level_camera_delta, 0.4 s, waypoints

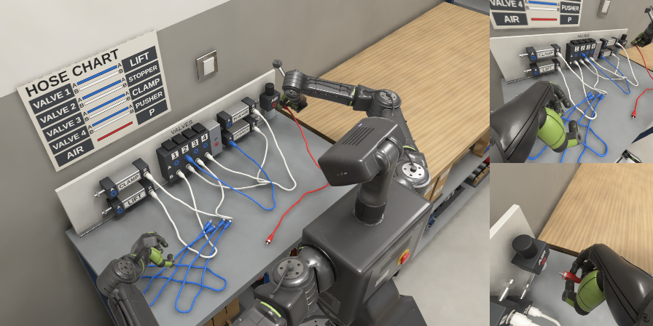R 106 1005 1315, -46 87 19, 74 25 62, 3, tips 18 33 107, 19 58 108, 7 45 62, -10 43 55, -22 42 51. L -230 964 661, 59 74 31, 46 0 -89, 14, tips 17 -26 106, 17 -67 107, 6 -44 75, -10 -40 66, -21 -39 59. Base. Camera 1147, -3 70 72, 100 4 0

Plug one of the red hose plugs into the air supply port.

R495552538488496516497t502516492i503484489m500499501r500500500l500500500 L500500501500500500501t500500499i499500500m500500500r500500500l500500500 B500500500
